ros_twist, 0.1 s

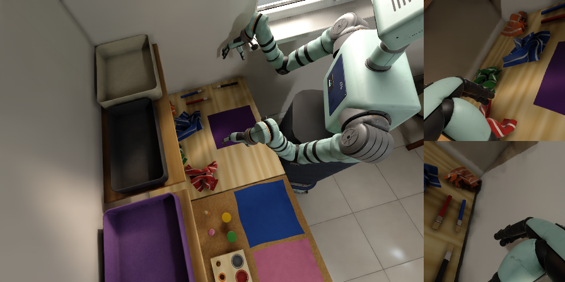R 495 -250 228, 0 0 -100, 100 0 0, 81, tips 13 -10 103, 18 89 104, 3 89 105. L 419 204 183, 0 0 -100, -100 0 0, 81, tips 13 10 103, 18 -89 104, 3 -90 105. Base. Camera 417 529 955, 13 -38 -92, -98 -18 -7

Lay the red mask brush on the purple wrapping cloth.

right_twist: {linear: {x: 0.005, y: -0.002, z: -0.002}, angular: {x: 0.00, y: 0.00, z: 0.00}}
right_gripper: {position: 0.081}
right_thumb: {thumb_x: 0.000, thumb_y: 0.000, thumb_z: 0.000}
right_index: {index_x: 0.000, index_y: 0.000, index_z: 0.000}
right_middle: {middle_x: 0.000, middle_y: 0.000, middle_z: 0.000}
left_twist: {linear: {x: 0.000, y: 0.000, z: 0.000}, angular: {x: 0.00, y: 0.00, z: 0.00}}
left_gripper: {position: 0.081}
left_thumb: {thumb_x: 0.000, thumb_y: 0.000, thumb_z: 0.000}
left_index: {index_x: 0.000, index_y: 0.000, index_z: 0.000}
left_middle: {middle_x: 0.000, middle_y: 0.000, middle_z: 0.000}
cmd_vel: {linear: {x: 0.046, y: -0.064}, angular: {z: 0.37}}
